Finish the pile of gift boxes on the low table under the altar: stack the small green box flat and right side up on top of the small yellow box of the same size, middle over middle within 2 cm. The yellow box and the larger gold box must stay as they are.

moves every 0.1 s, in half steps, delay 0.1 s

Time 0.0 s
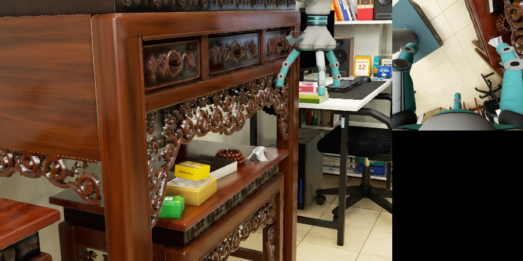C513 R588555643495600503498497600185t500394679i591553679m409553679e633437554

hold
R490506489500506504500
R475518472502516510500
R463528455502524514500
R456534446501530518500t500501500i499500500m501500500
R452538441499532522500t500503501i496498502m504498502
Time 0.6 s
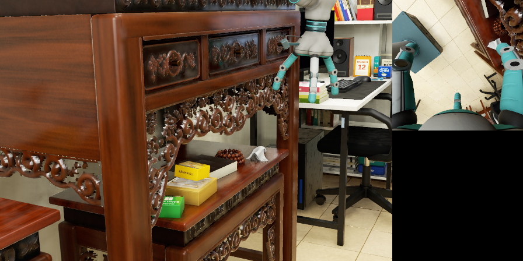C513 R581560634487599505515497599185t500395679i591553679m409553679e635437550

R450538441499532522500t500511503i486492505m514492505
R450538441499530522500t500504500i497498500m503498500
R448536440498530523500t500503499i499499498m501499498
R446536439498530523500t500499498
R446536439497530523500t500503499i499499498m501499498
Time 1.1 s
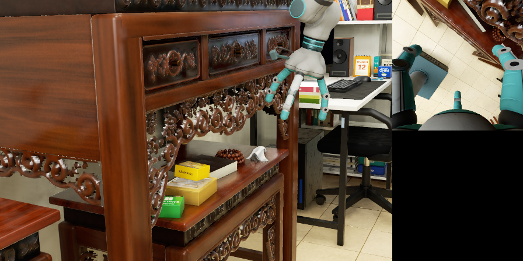C513 R566570618470595511543503590178t500401679i585549680m415549680e637436544

R446536439496530524500t500505501i497499501m503499501
R445536436496530524500t500512503i483491504m517491504
R445536436496530524500t500505500i496498500m504498500
R445536436493530525500t500507499i493496499m507496499
R443536435493528525500t500504498i497498497m503498497
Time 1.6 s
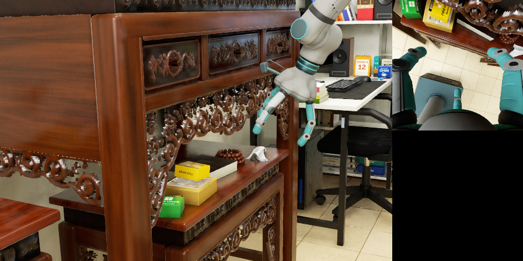C513 R551580602454587518565519573157t500411680i576544680m424544680e633438542

R441534435496528524500t500506499i494496498m506496498
R442534433495528526500t500507499i492495499m508495499
R440532432493528525500t500508500i496497500m504497500
R438530429492528527500t500508500i495497500m505497500
R440532428492526527500t500507500i494497500m506497500
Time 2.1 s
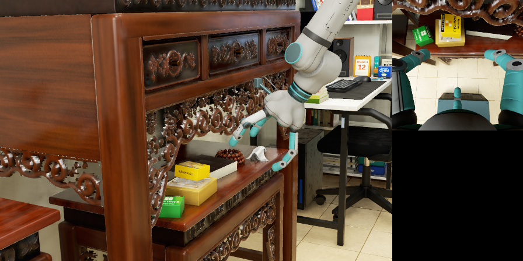C513 R535590585443577529576538552136t500422679i568539679m432539679e624445539

R442530428494524528500t500507500i491495500m509495500
R444532429493524530500t500507500i495497500m505497500
R445534432493524530500t500507500i495497500m505497500
R445532432495522531500t500502500i491495500m509495500
R447532433494520532500t500513499i477486497m523487497
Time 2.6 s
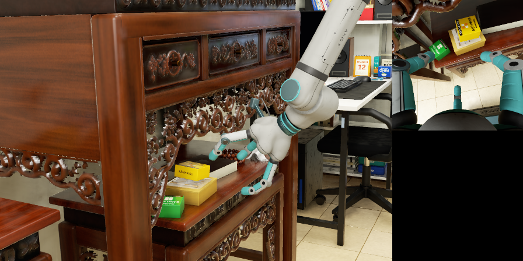C513 R520598567432562540573560532116t500432679i558534679m442534679e611458531

R449532433494518534500t500502500i497498500m503498500
R455530439495516531500t500499500i506503500m494503500
R463524446495512526500t500494500
R474516464496508520500t500497500
R489508484
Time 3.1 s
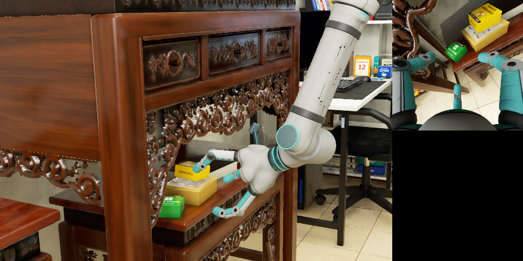C513 R509604553425545548559578518113t500433679i557533679m443533679e600474520

hold
hold
R497500503497500501500i501501500m499501500
R480508511490508507500t500498500i502502500m498502500
R461516520481516513500t500496500i504503500m496503500
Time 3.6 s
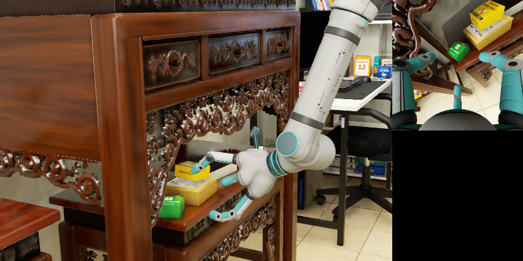C513 R507605553425544549557581514115t500432679i558534678m442534678e599476520

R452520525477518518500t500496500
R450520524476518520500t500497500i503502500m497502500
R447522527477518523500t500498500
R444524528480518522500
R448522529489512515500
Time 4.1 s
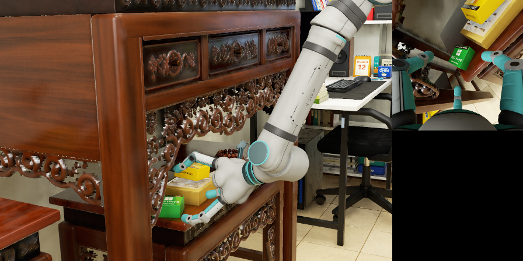C513 R492612561426541553541590487124t500428679i562536678m438536678e590487522

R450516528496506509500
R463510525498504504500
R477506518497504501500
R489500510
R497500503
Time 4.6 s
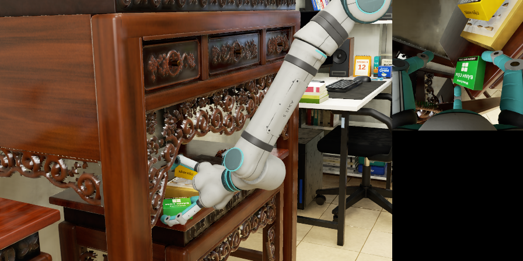C513 R484614566427539555536592482125t500428679i562536678m438536678e585493525

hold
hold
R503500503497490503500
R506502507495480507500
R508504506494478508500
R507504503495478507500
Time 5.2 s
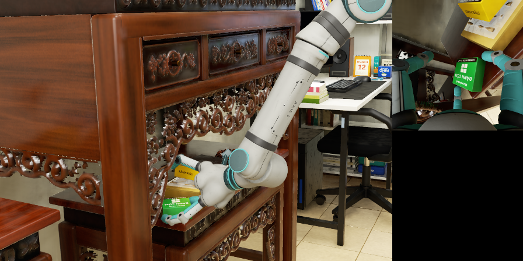C513 R484615567421539547535592483125t500428679i562537678m438536678e588493527

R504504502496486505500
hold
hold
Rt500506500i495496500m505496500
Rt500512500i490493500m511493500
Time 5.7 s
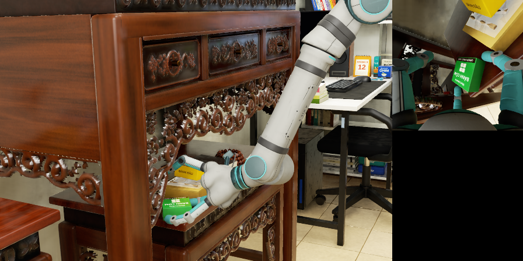C513 R484615567416538540534593484125t500428679i562537678m438536678e590494529

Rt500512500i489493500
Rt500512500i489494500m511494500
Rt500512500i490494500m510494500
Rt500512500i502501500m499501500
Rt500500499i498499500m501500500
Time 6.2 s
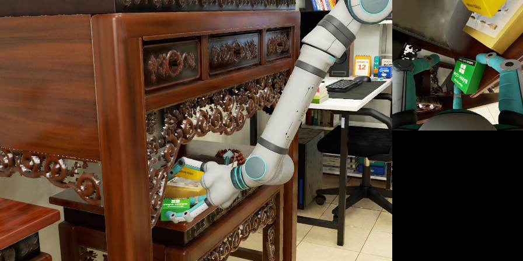C513 R484615567416537539534593484095t500444679i550529679m450529679e590494529

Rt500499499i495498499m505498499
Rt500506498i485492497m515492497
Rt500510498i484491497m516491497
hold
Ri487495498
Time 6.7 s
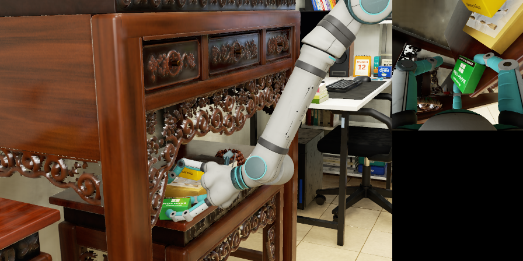C513 R484615567416537539534593484081t500455677i547524678m452524678e589494529

Rt500501500
hold
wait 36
R502496501
R503488497500508500500
R505480493502518501500
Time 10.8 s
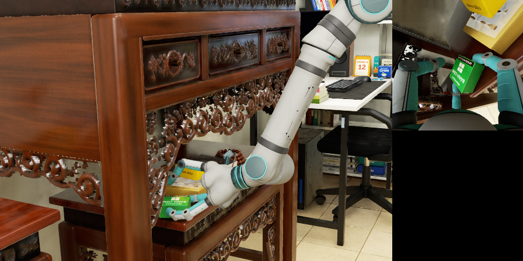C513 R485614567417537541533593483079t500457676i547522678m452523678e590493528

R507480490502524501500
R512490488500528500500
R510500487500530500500
R508510488501530498500
R502516490499526497500
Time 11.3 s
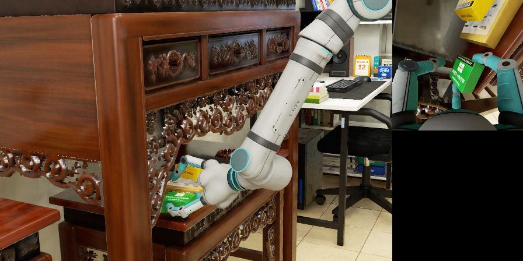C513 R488613564430537561528593476079t500457676i547522678m453523678e586493522

R498516495498520499500
R499510497
hold
hold
hold
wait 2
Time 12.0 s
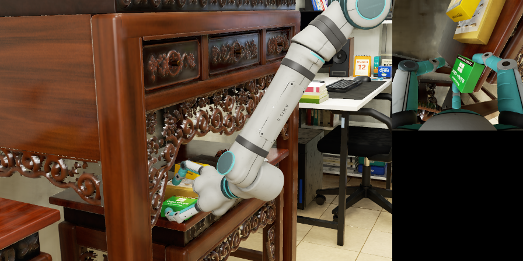C513 R488615564436537567526593473079t500457676i547522678m453523678e584496521

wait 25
R500506500
R500510500m513497498
Rt500494501i493501499m507500499
R500502500t500485502i503506500m498506500
Rt500479502i510510500m491510500
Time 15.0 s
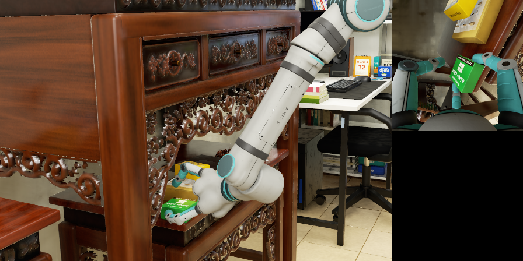C513 R488616564436537567526593473084t500451677i548524678m452524679e583497521

Rt500483501i511510500m490510500
Ri509508500m491507500
Ri504503500m496503500
hold
R503498497
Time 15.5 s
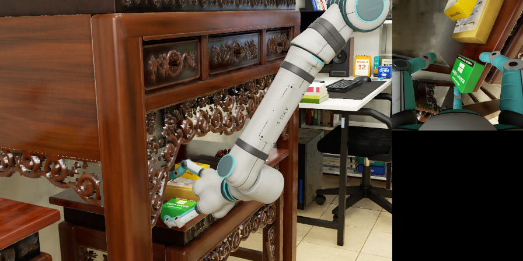C513 R488616564436537567526593473113t500434678i558534678m442533679e583497521

R516494488499494493500i499500500
R529492478500486485500
R533494475504480480500
R530498476510476478500i499499500m501499500
R523500484514476478500
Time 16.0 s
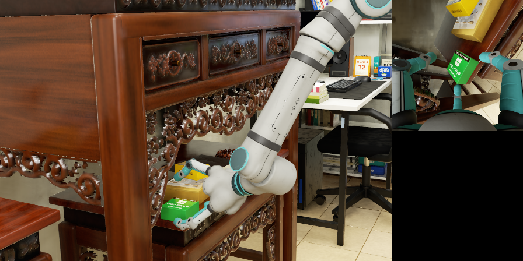C513 R494615558432544559542589481113t500434678i557534678m442533679e588489520

R518502493517476477500t500501500
R513504499519476478500
R510504502518474479500m501500500
R505504502519476482500t500504500i495497500m505497500
R505504502522476481500t500500501i499500500m501500500
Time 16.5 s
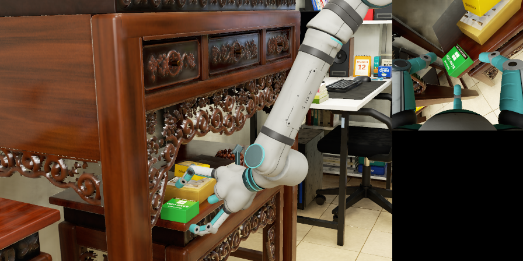C513 R498616557429549551560579508110t500436678i556533678m444532679e590485522

R503506503522476481500t500504500i495497500m505497500
R498506504519476482500t500499500i500500501m499500500
R497508503519474482500
R497510503521474483500t500499500i502501500m499501500
R497516503521476483500
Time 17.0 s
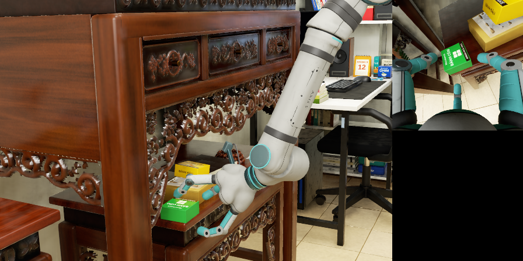C513 R497619558427552544567563538107t500437679i554532679m445531679e589484523

R497522503520476480500
R497528503518476479500
R497532503517476481500
R500532504514482484500
R501526503509488489500
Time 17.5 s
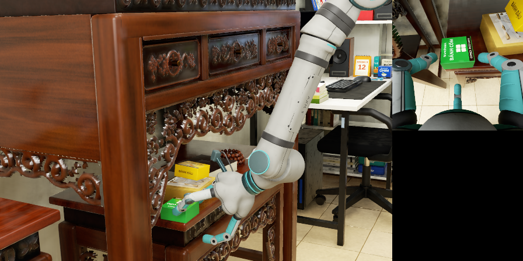C513 R497627559428558537567543561107t500437679i555532679m446532679e586487525

R499512502
R500504500501498498500
R500500500
hold
Rt500506500i495497500m505497500
Rt500512500i490494500m510494500
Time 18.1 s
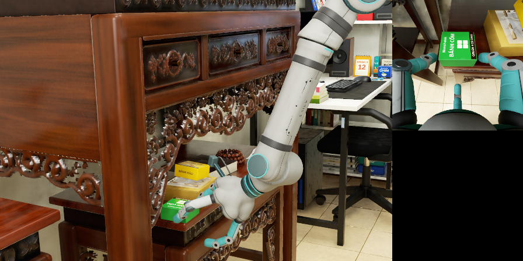C513 R497629559428559537566540564107t500437679i555532679m446532679e585488526

Rt500512500i490494500m510494500
Rt500512500i490494500m510494500
Rt500511500i490494500m510494500
Rt500506498i492495498m507496498
Rt500517494i477485492m519489492
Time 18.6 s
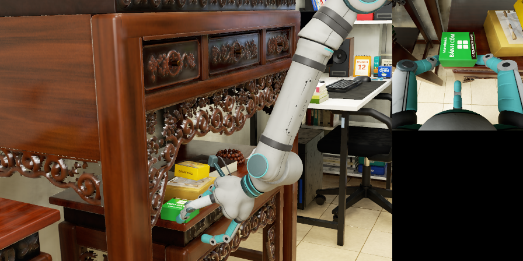C513 R496628559428559537566540564080t500450680i545527680m460523679e585488526

Rt500529488i463477482m530482484
Rt500532488i461475480m530482484
Rt500534487i460471478m522487488
R507504499498500499500i463468479m508495497
R517494501500498500500t500531488i465466480m501500502
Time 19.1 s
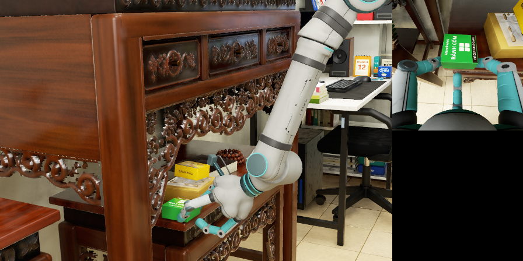C513 R496628559428559537565540564049t500455677i539532677m493503662e585488526

R527478503501494503500t500529489i468466482m495503505
R535460509502494505500t500526491i474466485m494504506
R545448518504494506500t500523493i484465489m492505506
R555440529501498507500t500521494i490467492m491505506
R562438543497502507500t500518494i494468493m491505504
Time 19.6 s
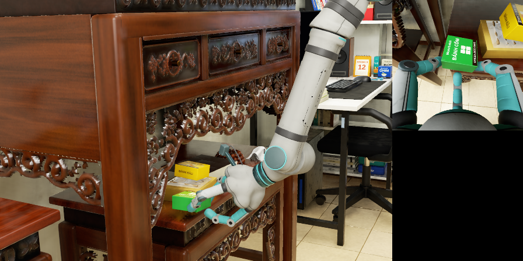C513 R505618561424556534561540569052t500453678i532533677m487507669e595478528

R563444554492508508500t500518495i495471494m492505503
R559452564488512508500t499518495i494473494m494504502
R546460564489512506500t499521493i485472491m500500499
R530466561491510505500t499528490i476471487m508495495
R518474554492508503500t500531488i471469484m512493493
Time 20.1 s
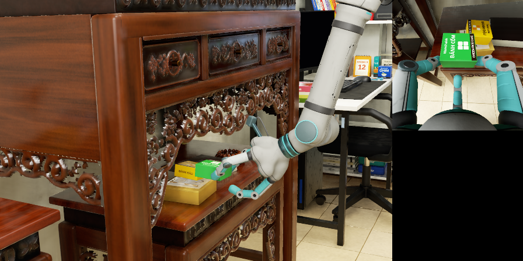C513 R520605577424554535563550560063t500452679i542527679m479512672e609467536

R510482542496508500500t500532488i470468483m511494494
R505490524t499529490i471467484m505497498
R501496507500502500500t499526490i474467485m499501501
Rt499523492i478468487m494503504
Rt499521493i481469489m492504505
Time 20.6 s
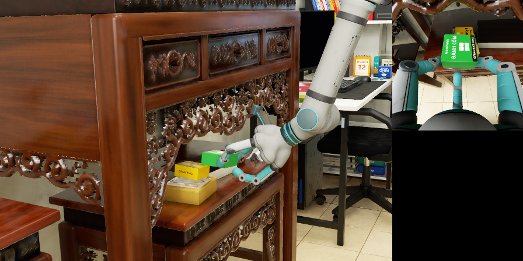C513 R522602584425555536565552556053t500454678i541530679m489507667e611465538

R497500501t499519494i483470490m492504504
R484500511503504503500t499519494i484470491
R469500521505506504500t499519494
R457500529505508504500t499521493i481470489m501500499
R451500535505510504500t499523492i479470488m504498498
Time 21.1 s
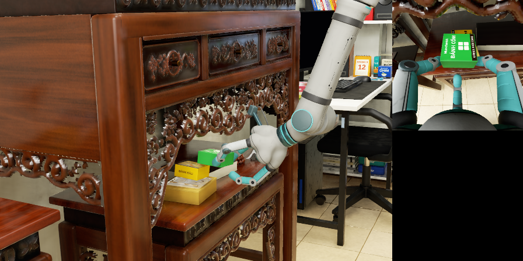C513 R518602588425553539565552555061t500453679i543528679m480511671e607468539

R452504534503510503500t499524492i477470488
R456506531502510501500i477469487m504498498
R463508525t499524492i478469487m501499499
R470510517499504497500
R482512512498500495500t499522492i479470488m498501501
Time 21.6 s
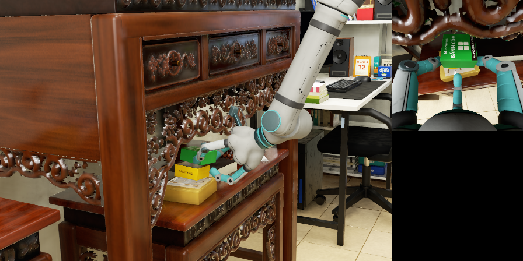C513 R506604596427551546569552550058t500453679i543528679m485509669e599473542

R488508508501498494500
R496504505t499522493i480470489
hold
hold
hold
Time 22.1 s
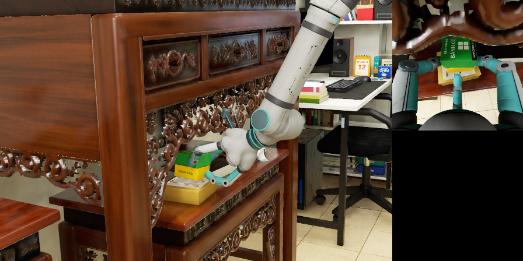C513 R504605597429554546570550551059t500453679i543528679m483510670e597473543

Rt500512497i487487496
Rt500500499i499500500
R500500500t500498500i502501500m498501500
Rt500496500i505500500m496502501
Rt500490500i510502499m483510504
Rt500482499i517505499m470517507
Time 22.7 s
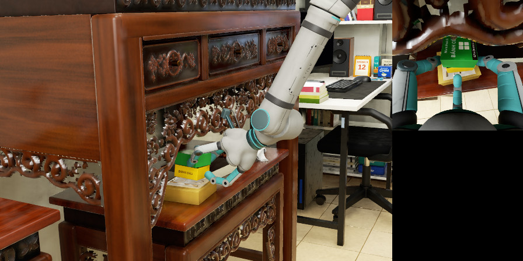C513 R504605597429554546570550551066t500449679i545531679m481511670e597473543

Rt500486500i514504499m471517507
Rt500495500i506501500m478513505
Ri497497500
Rt500503500m494503501
R506498496m497502500
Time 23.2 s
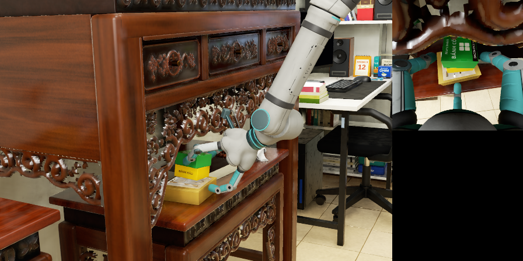C513 R504605597429553546570550551107t500436679i557533679m448530679e597473543

R514498489
R526498481m499501500
R539498471
R550494461
R560492454
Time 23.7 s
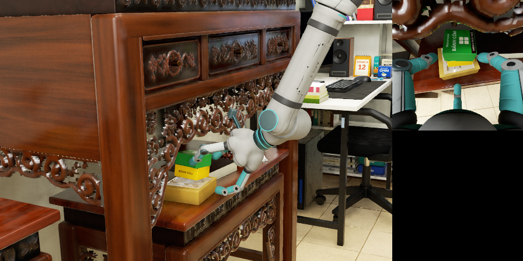C513 R510605592429554546570550551106t500437679i555532679m446531679e602470539

R563490451
R562490453
R552490462
R536494472
R521496483
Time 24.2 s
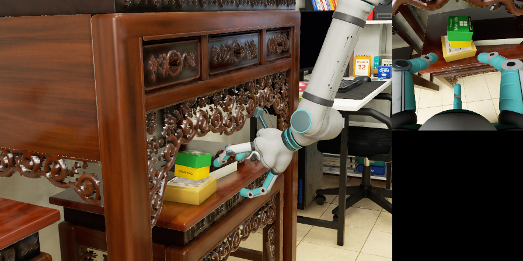C513 R526602581429553546570550551106t500437679i555531679m446531679e610464534

hold
hold
R499500502
hold
hold
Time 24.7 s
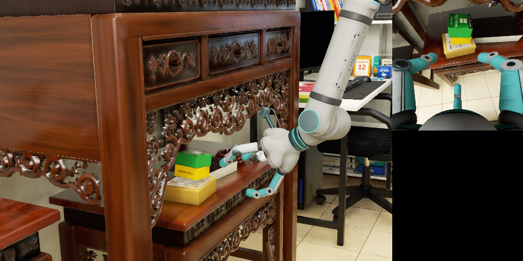C513 R528602579429553546570550551106t500437679i555531679m446531679e610464534

hold
hold
hold
hold
hold
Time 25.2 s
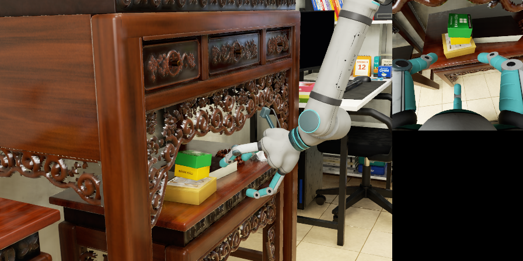C513 R528602579429553546570550551106t500437679i555531679m446531679e610464534

done
